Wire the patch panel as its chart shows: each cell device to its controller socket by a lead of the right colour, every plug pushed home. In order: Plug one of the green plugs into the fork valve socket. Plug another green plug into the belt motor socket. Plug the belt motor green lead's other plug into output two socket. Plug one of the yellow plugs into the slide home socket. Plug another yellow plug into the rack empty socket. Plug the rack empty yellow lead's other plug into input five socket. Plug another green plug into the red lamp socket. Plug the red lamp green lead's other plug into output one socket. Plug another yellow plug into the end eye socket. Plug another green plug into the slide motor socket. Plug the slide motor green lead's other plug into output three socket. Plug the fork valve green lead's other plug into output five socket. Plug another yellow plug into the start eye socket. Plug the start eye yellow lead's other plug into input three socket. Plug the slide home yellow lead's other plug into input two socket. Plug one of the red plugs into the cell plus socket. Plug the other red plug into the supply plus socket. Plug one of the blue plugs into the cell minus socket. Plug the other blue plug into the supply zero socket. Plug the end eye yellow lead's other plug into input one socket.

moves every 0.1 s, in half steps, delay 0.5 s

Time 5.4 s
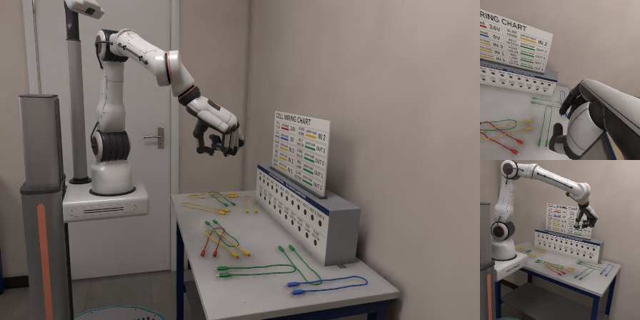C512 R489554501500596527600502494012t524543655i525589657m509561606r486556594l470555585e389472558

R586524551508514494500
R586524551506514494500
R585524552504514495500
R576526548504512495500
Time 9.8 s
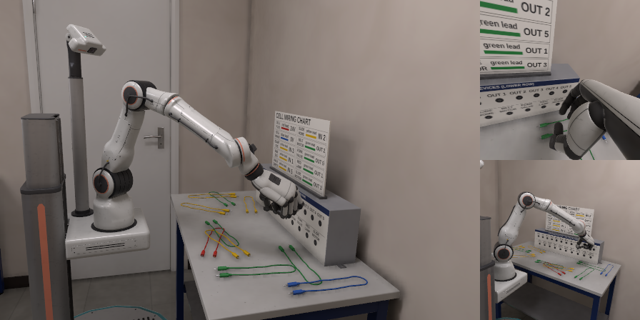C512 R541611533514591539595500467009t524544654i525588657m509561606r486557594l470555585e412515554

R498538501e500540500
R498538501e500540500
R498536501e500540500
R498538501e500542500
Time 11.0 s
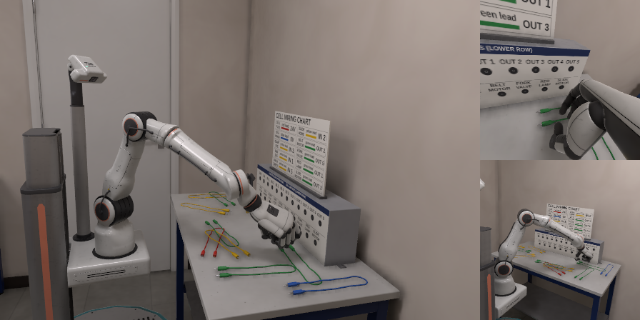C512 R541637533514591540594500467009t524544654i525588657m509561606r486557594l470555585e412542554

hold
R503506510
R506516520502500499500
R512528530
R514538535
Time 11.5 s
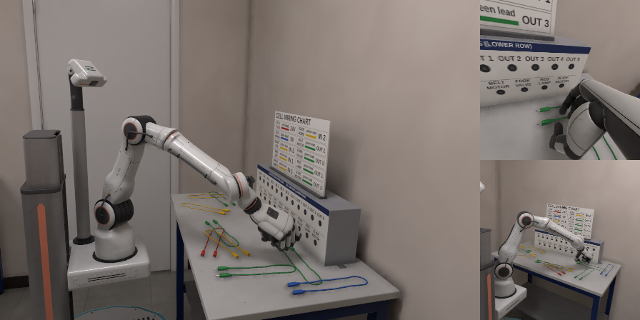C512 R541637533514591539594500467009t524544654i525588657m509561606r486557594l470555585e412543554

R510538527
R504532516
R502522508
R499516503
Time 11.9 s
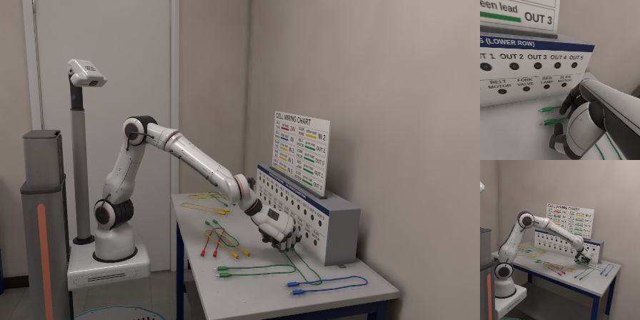C512 R543641537514590540595500467009t524544654i525588657m509561606r486557594l470555585e413544554

R496512500
Rt499500501
hold
Rt499500502i499501502
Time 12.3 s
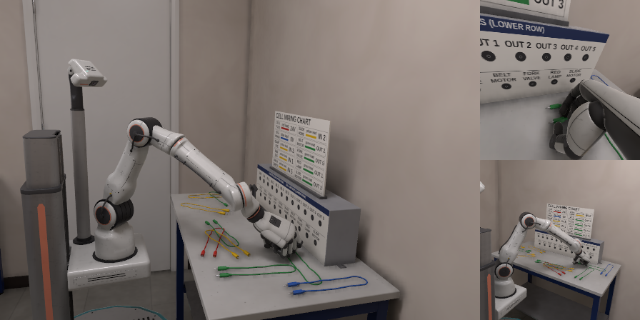C512 R545648541514590540594500467009t525545654i525588656m509561605r486557594l470555585e417545554

R498510501t499502501i500499501
R498508501t499504501i500496501
R498504501
Rt499503501i500496501
Rt499503500i500496500
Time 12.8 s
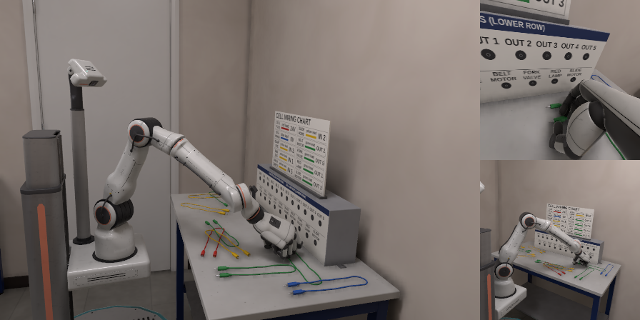C512 R544648541514590540594499467008t525545654i525588656m509561605r486557594l470555585e417545554

R498504501i500495500
Rt499499500i500500501
Rt500505497i501494497m500501498r500500498l500500498
Rt501513494i503487493m500500496r500500496l501500496
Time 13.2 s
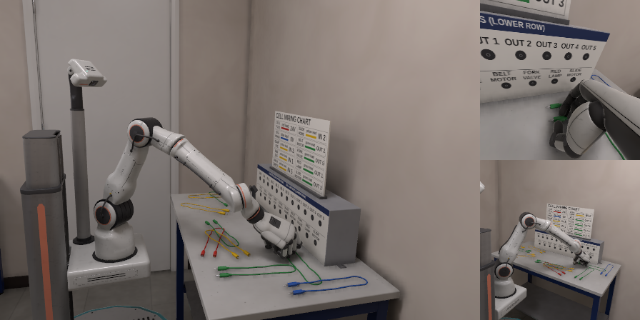C512 R544648541514591540594500467003t525548654i526584656m509561605r486557594l470555585e417545554

Rt502519490i504482489m500500495r500500496l501501496
Ri503485491m500500495r500500496l501501496
Rt501519491i503484491m500500495r500500496l501501496
Rm500500496r500500496
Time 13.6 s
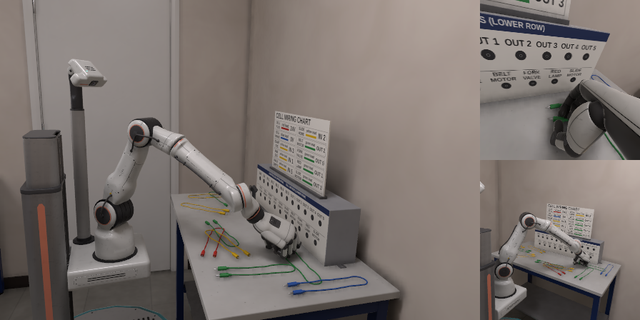C512 R544648541514591540594500467000t525550654i526581656m509561605r486557594l470555585e417545554

Rm500500496r500501496l500501497
Rt502519490i497484491m500500496r500501496l500501497
Rt503519490m500500496r499501496l500501497
Rm500501496r499501497l500501497
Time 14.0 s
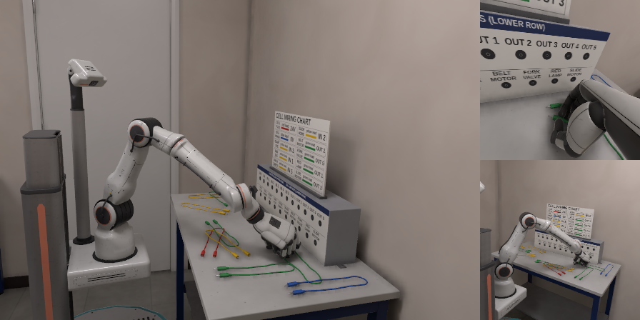C512 R544648541514591540594500467000t526552653i528578655m509562599r486557589l470556579e417545554

hold
R498500501m500502498r500502498l500501498
R498490501
R496476502499502498500
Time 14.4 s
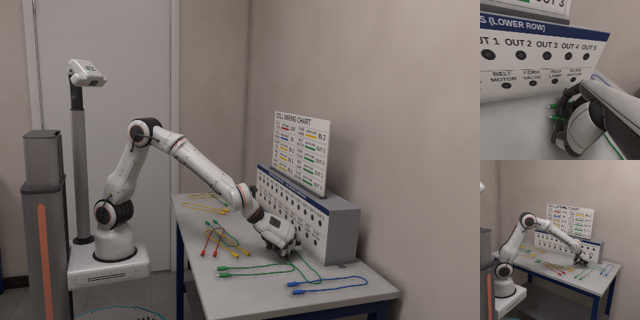C512 R544648541514590540594500467000t524553654i531578655m509562593r486558583l470558575e417545555

R496464505t504515492i500487493m500500499r499502498
R494462510502504499500t504511495i499491496m500501498l500501499
R496470509504510503500t503507496i498494497
R498482508504514507500t503509496i499493497
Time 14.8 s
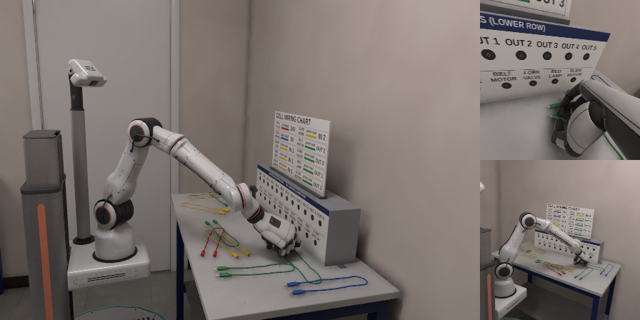C512 R544648541514591540594500467000t525553653i529578655m509564590r486559580l469559572e416545555

R499488507503514510500t502511495i500491495m500499501l501499501
R498490505503516510500t502513493i501489494
R497490506502516508500t503515492i502487493
R497492506501516506500t503517491i503486492
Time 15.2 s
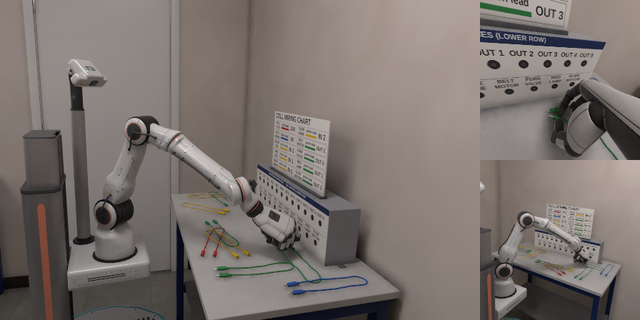C512 R544642542516590540594499465000t525553654i529578655m509564588r485561579l469560572e413544556

R497492506501518506500t503519490i503484491
R497492506501518506500
R497492506498518505500t503520490i502481490
R497492506498518505500i501480489
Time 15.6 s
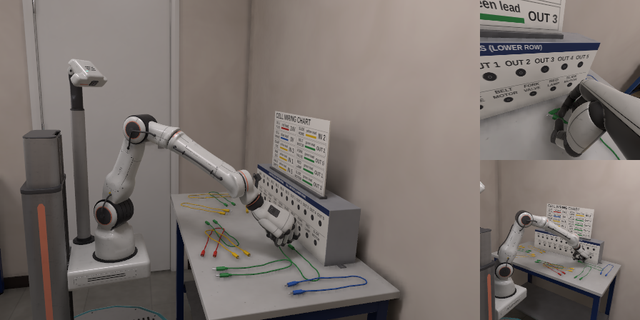C512 R544639544515590541588507453000t526553654i526578656m509564588r485561579l469559572e411542559

R496492509499518503500
R496492509498518501500
R495492507498518501500t504521488i503482488
R497492506500518500500
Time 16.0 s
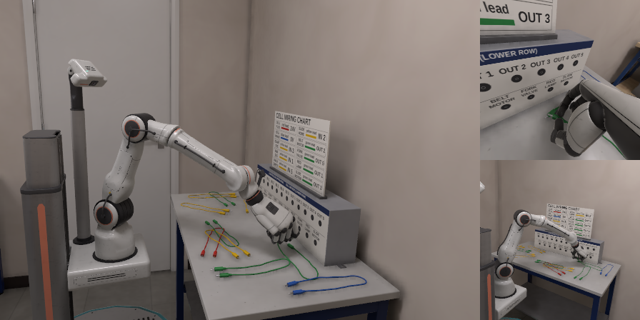C512 R543637545517590540580511442000t526554654i529579656m509564588r485561579l469559572e409542561

R495494507499518498500
R495494507499516498500
R495494507498516496500
R496496509498518496500
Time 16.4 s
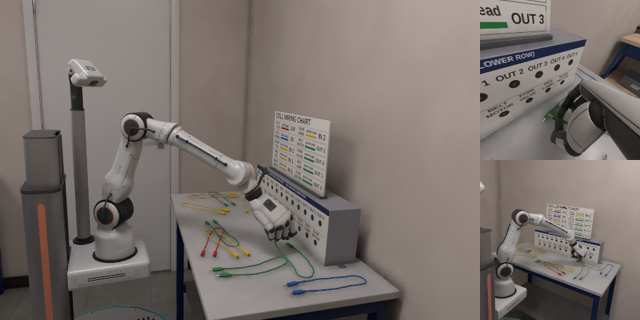C512 R543636547521591537571512431000t526553655i527578657m509564589r485561579l469559572e407541563

R494496510497518495500
R496494509499516494500
R496494509499516494500
R495498507498516492500t503517491i503485491
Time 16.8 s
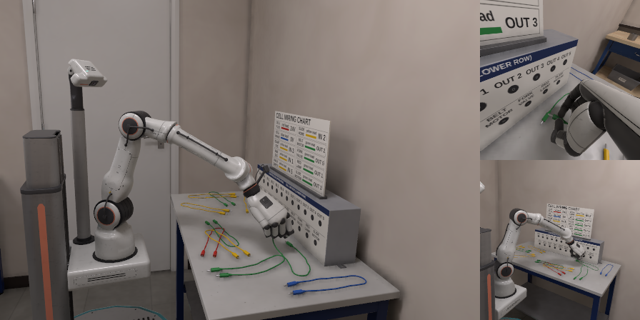C512 R542635548527590534561511422000t526553654i526578657m509564588r485561579l469559572e405540565

R496496509499514489500t503516491
R496496509501514488500t503512494i502489494m500501499r500501499
R496496509501514488500t502509495i501493496
R496498509501512488500r500501500
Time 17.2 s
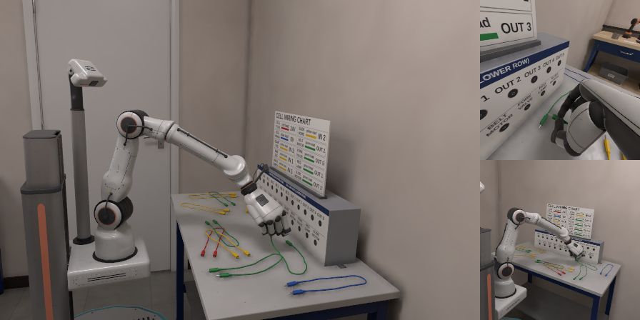C512 R542634549535589529551508414000t526554654i526578657m509564588r485561579l469559572e402539566

R498498510501512488500m500500501
R498498510502510487500
R498500510503510485500
R498502510503510485500
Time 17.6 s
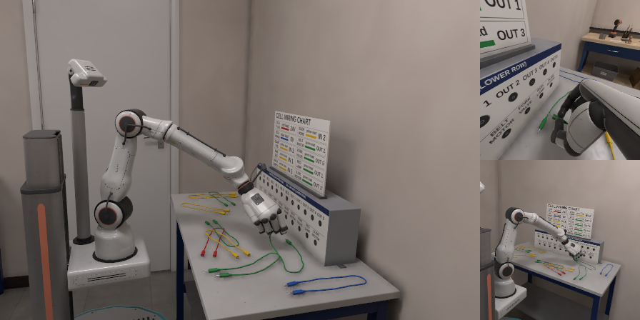C512 R542633551545586524541504409000t526553654i526578657m509564588r485561579l469559572e400539568

R503502510504508486500t502510495i502491495m500499500
R503502510504508486500t502509496i501492496
R505506509506508486500
R507508510505506488500
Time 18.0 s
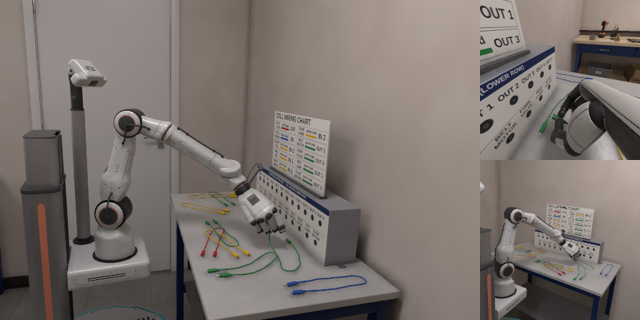C512 R542633553553582521535501406000t526553654i526578656m509565588r486562579l469559572e399539568

R514512509
R515512508502500499500
R511508503
R505504502
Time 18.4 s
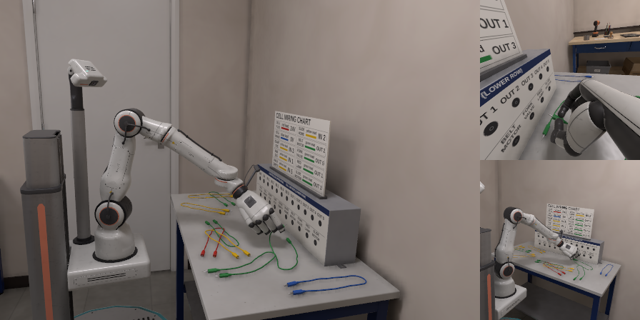C512 R543633555565574519527501404000t526553654i526578656m509564589r486562579l469559572e399539569

hold
R501500502
R500498500
hold
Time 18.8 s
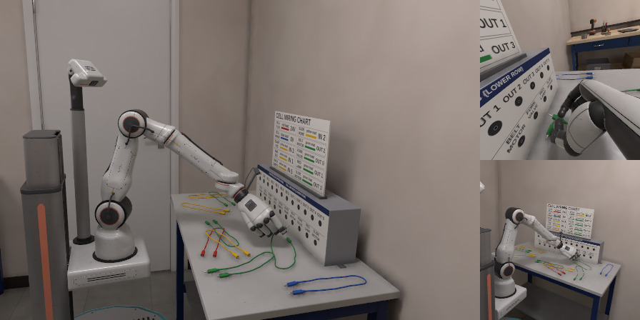C512 R546635557567571519526502403000t526553654i526578656m509564589r486562579l469559572e403539570

hold
hold
R504496500497498511500
R509494500492498523500
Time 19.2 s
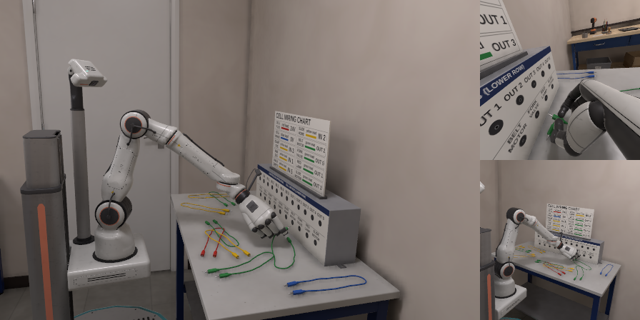C512 R547636557567571520526502403000t526553655i526578656m509564589r486562579l469559572e404540570

R510494502492498527500t502512494i502490495
R508494502494498526500t502514493i502488494
R510494502493498524500t503516491i503486492
R511494503493498524500t503518490i503484491
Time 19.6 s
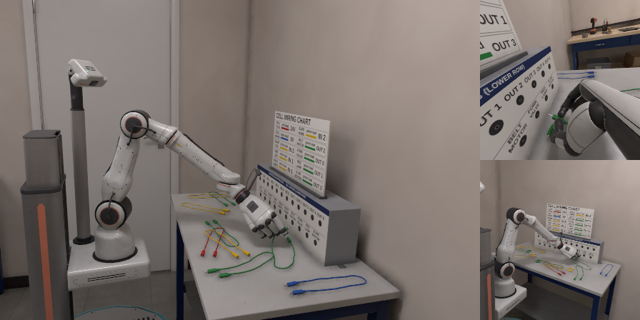C512 R548636557565574519526502404000t526553655i526578656m509564589r486562579l469559572e405540570

R511494503493498522500t503520489i504482490
R508494502494498519500t503518490i503484491
R508496502494498519500t503517491i503485492
R510496502496498518500t503515492i503487493
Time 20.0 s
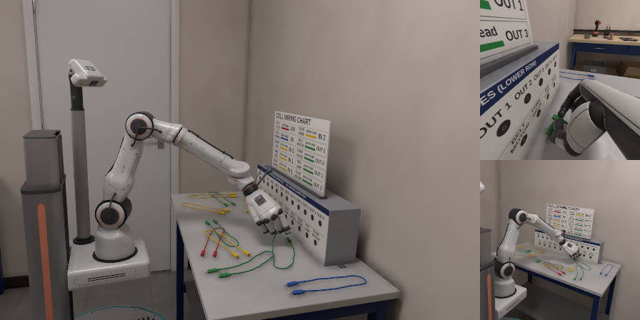C512 R549636557549586515527501404000t526553655i526578656m509564589r486562579l469559572e410542571

R509496500495498516500t502512494i502490495m500501499r500500499l500500499
R507494501496500514500t502511494i502491495
R508496502t501509495i500492496
R508498502t502510494i501491495m500500501l501500501
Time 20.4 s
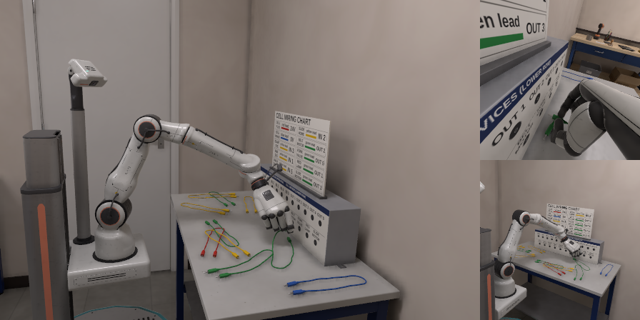C512 R551635558534593511528501404000t526553655i526578657m509564588r486562579l469559572e417544572

R508498502t502510495i501492496
R507498501
R505498502
R503498501
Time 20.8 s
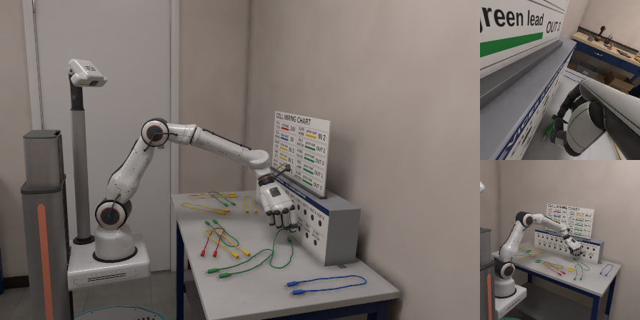C512 R552635558525596509528502404000t526553655i527578657m509565588r486561578l468559571e423547573

R504498503
R505498502
R507498501
R507498501
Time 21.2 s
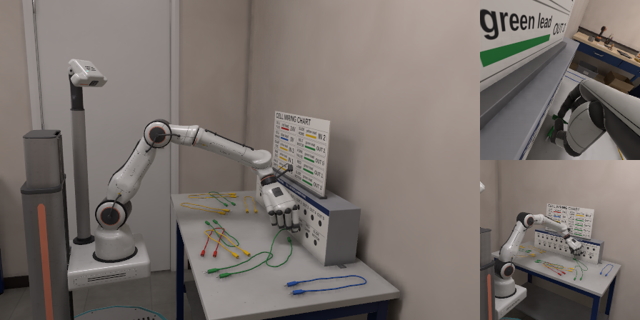C512 R554635559525596509528502404000t526553655i526578657m509565589r486562579l469559572e424548573

Rt502512494i502490495r500500501
Rt503514493i502488494
R501498502t503516492i503486492
Rt503518490i503484490
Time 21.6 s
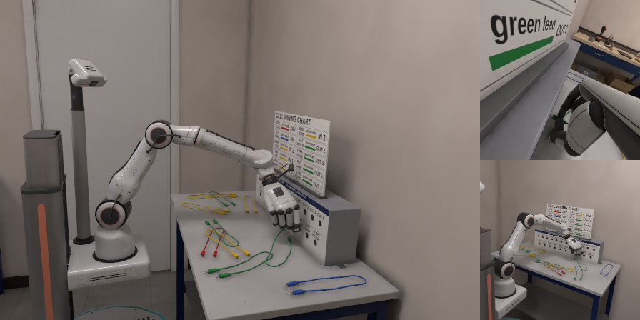C512 R556635559525596509528502404000t526553655i526578657m509565589r486562579l469559572e426549573

R503498501t504521488i504482488
R506496503499502498500i501480486
R508494507500504496500i498479485
R507496505501506497500t506520489i503481488
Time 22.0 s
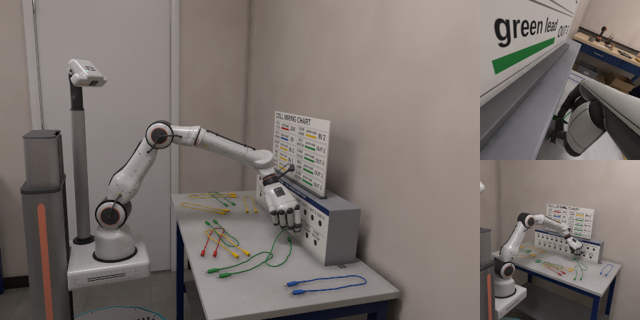C512 R556635559525596509528502404000t525553655i526578657m509565589r486561580l469559572e426549573

R511498503501504497500
R514496504501502497500
R514496506
R514496506t504519489i504480487
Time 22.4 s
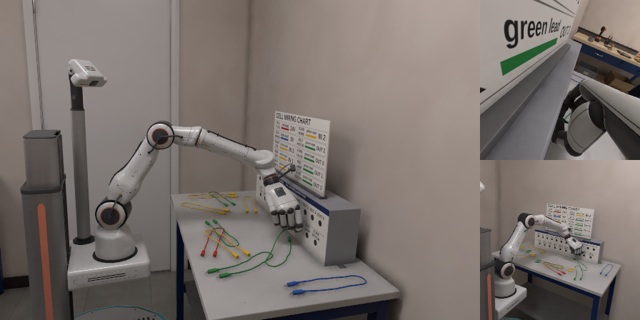C512 R557635560526596508526501404000t524554654i526579657m509565589r486561580l469559572e427550573

R515496508499500498500
hold
hold
hold
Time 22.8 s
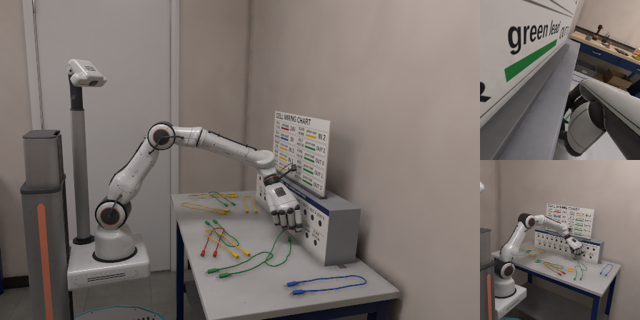C512 R558635560528596508524502403000t523554654i526579657m509565589r486561580l469559572e428550574

R507496505
hold
Rt503510495i502489494
R501498502t500500501i500499500
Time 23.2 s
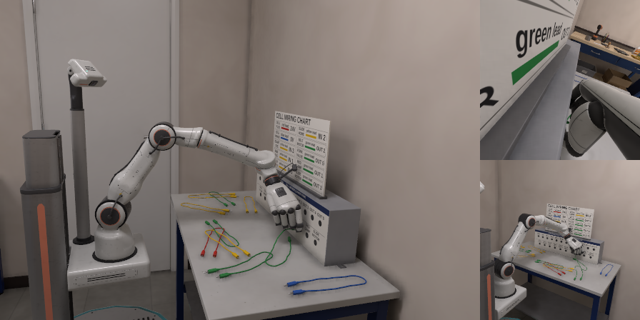C512 R559635560528596508523501403000t520554654i526579657m509565589r486561580l469559572e429551574

Rt500499500i500501500
R498498501t500498500i500502500
R493500499t501497499i500502499
R485500497501498497500t500497500i499502500
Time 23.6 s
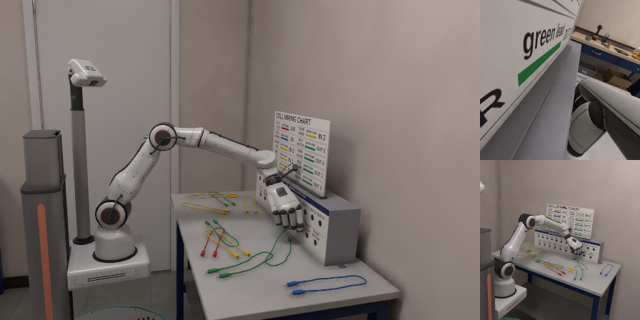C512 R559635560528596508524501403000t521554654i526579657m509565589r486561580l469559572e429551574

R479500495503498496500t501495500i499507499m500498506r500497504l501498504
R477496492502498495500t502496501i499507500m500499508r500498504l500498504
R478496493502498495500t503497501i500504500m500499508r500497509l501497508
R482498496m500500508r500499506l501499505
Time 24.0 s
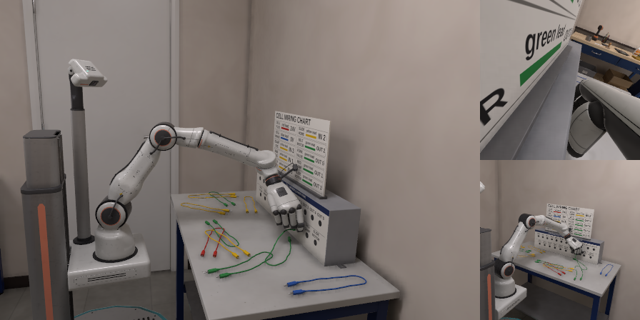C512 R559635560528596508524501403000t520552654i526581657m509565589r486561580l469559572e428551574

R488500495501500497500i500499500m500500503l501500504
R491498496t501500500m500498505r500500503l501500502
Ri500499500m500499505l501499503
Rm500500503r500500503l500500502
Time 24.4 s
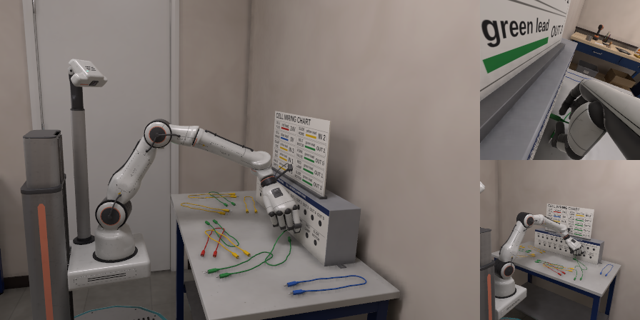C512 R555635559532594510526501403008t523547654i525588657m509563596r486559585l469557577e423547573

Rm499501502r500500503l500500502
Rr500499502
Rm500500501
hold
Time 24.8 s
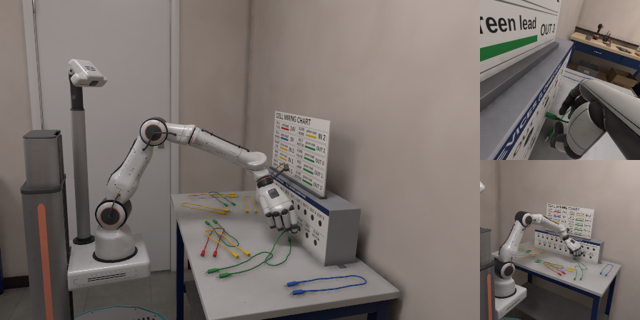C512 R553635559533594510526502403007t524546655i525588657m509561603r486558591l470556582e421546572

R503498501
hold
hold
R500498500
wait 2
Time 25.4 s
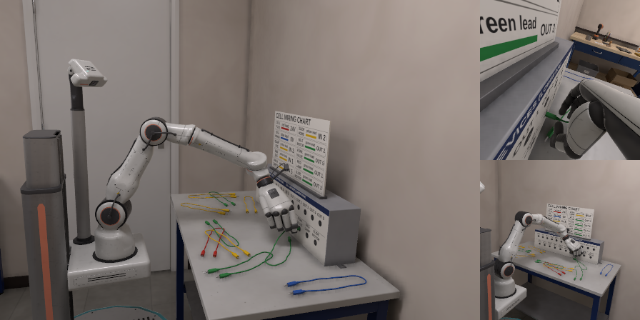C512 R553635559533594510526502403007t524546655i525588657m509562605r486557594l470556584e421546572

Rt500505500i500495500
hold
Ri500494500
Rt500503500i501494500
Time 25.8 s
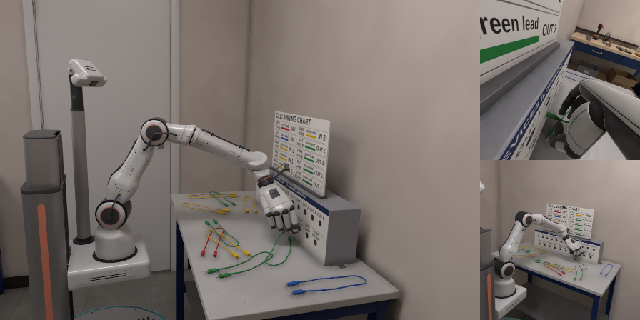C512 R554635559533594510526502403007t524546655i525588657m509562605r486557594l470556584e421547573

Ri501494500
Rt500503500i501494500
Rt500504500i500499499
Rt500499500
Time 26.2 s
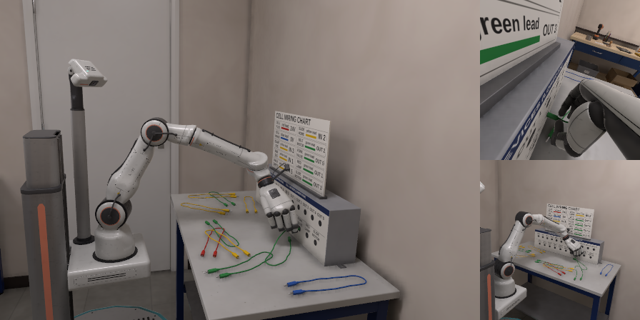C512 R554635559533594510526502403000t524551655i525583657m509562605r486557594l470556584e421547573

Rt501507496i501491495m500500498r500500498l501500499
Rt502514492i503483491m500499495r500500496l501500496
Rt503521488i504478487r500500496
Rm500500495r500500496l501501496
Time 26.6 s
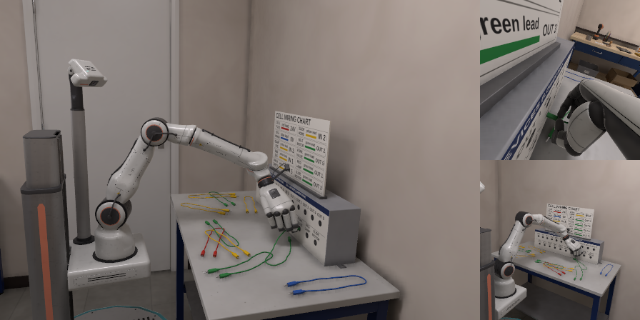C512 R554635559533594510526502403000t524554655i526578658m509562605r486557594l470556584e421547573

Rt503522488i504478486m500500495r500500496l501501496
Rt503521488m500500496r500500496
Ri504477485m500500496r500501496l500501497
R501496502t503522488m500500496r499501496l500501497
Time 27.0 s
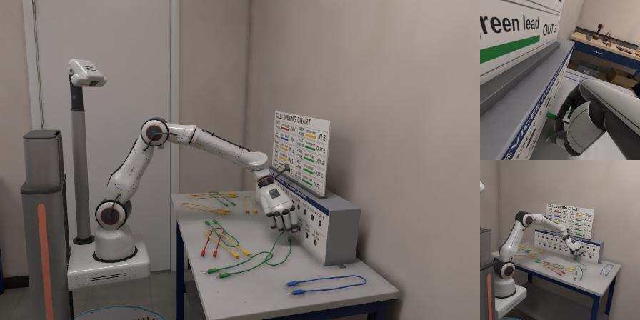C512 R554635559533594510526502403000t524554655i526577658m509561601r486557590l470556581e421547573

R504496503m500500496r499501496l500501497
R504496503m500501496l500501497
R506496503r500502498l500501498
hold
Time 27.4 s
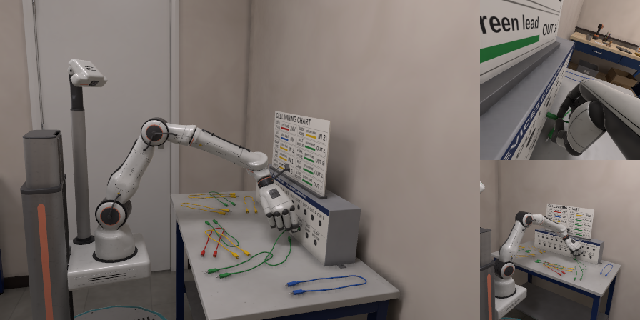C512 R554635559533594510526502403000t524554655i526577658m509561595r486557585l470557577e421547573

R509496504i505477485m500502499r500502499l500501499
hold
R509494504r499502499
R508494507
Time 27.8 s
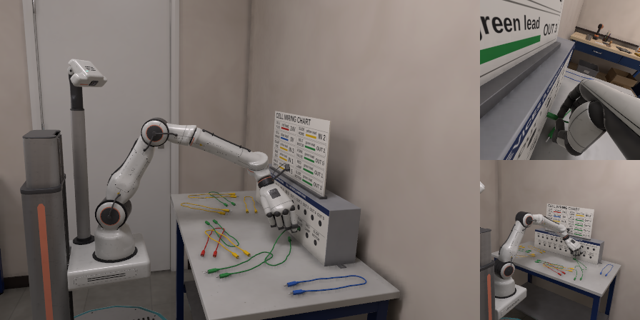C512 R554635559533594510526502403000t523555655i526577658m509562590r486558581l469559573e422547573

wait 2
R505496504
R502496504t504514491i504484489m500500503r500499502l501499502
R501498502t503501497i501498495m500499505r500497509l501497507
R498498501t501492501i499508498m499498513r500498507l502495509
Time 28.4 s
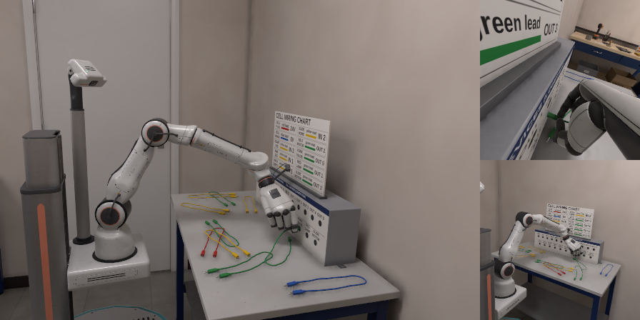C512 R555635559533594510525502403000t523555655i526577658m509564589r486561580l469560572e422547573

R497496499t501491501i499510499m499499508r500498510l501498508
R495494498t500491501i498510501r500499507l500499505
R492496498t500497500i499503501m500500503r500499504
R491498496m500500503r500500502l500500502
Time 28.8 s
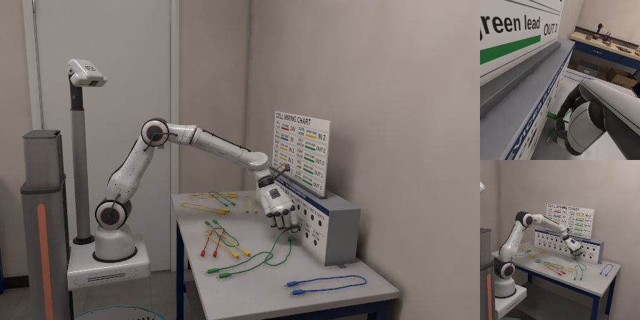C512 R555636559533594510526502403000t523555654i526578657m509564592r486559583l469558575e422547573

Rm500500503
Ri500499499m500500503
Rl501500500
hold
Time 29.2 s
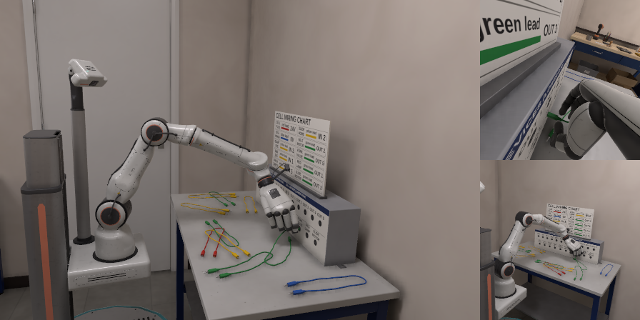C512 R554635559533594510526502403009t524546655i525588657m509562601r486557593l469555584e421546573

Rt500503500i500497500
R501498502t501505500i501495500
R503498501
R503498501t500503500i501495500
Rt500503500i500495500
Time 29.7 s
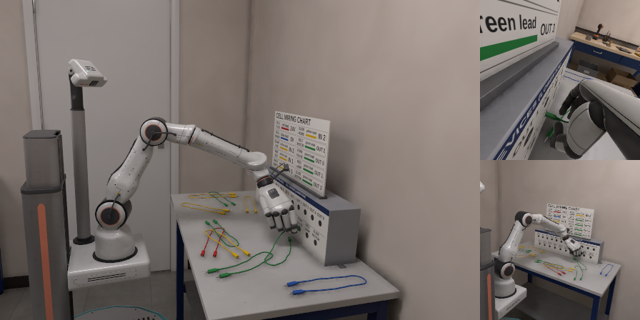C512 R553635559533594510526502403008t524546655i525588657m509562605r486557594l470555585e421546572

Ri500495500
Rt500504500i500495500
Rt500504500i501495500
Rt500504499i500499499
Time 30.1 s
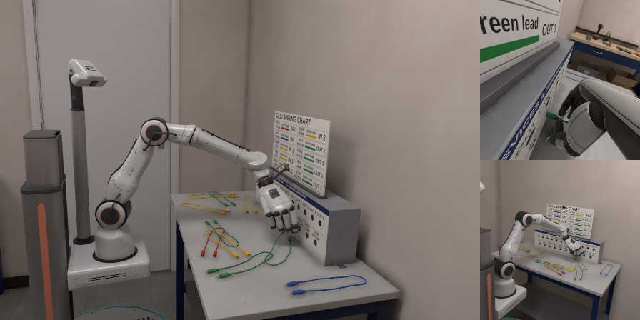C512 R554635559533594510526502403000t525551655i526583657m509562605r486557594l470555585e421547573

Rt500503497i501495497r500500499
Rt501511493i502488492m500500497r500500496l500501497
R500496500t503518489i504480488m500500495l501500496
R501496502t503521488i505479487r500500496l501501496
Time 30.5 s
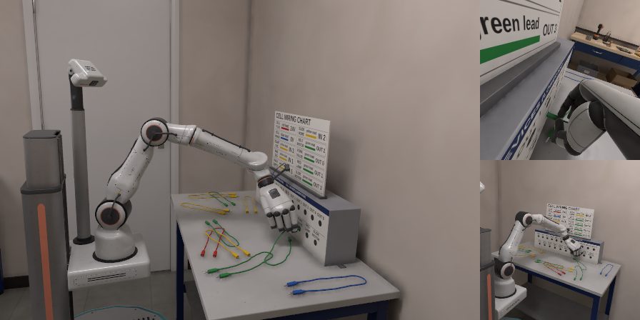C512 R554635559533594510526502403000t525554656i526578658m509562605r486557594l470555585e421547573

R504496503m500500495r500500496l501501496
R506496503t503521488i505478486m500500496r500500496
R506494503m500500496r500501496l500501497
R506494503t504521488m500500496r500501496l500501497
